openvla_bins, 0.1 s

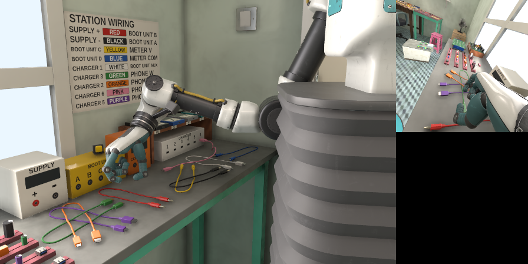R -164 121 773, 9 99 -6, -77 3 -64, 18, tips 17 24 107, 17 70 107, 6 44 74, -9 40 66, -21 39 60. Base. Camera 361, 0 -97 -23

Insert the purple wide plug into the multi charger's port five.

125 138 119 128 117 126 47 128 128 128 128 128 128 128 128 128 128 128 128 128 128 128 128 128 128
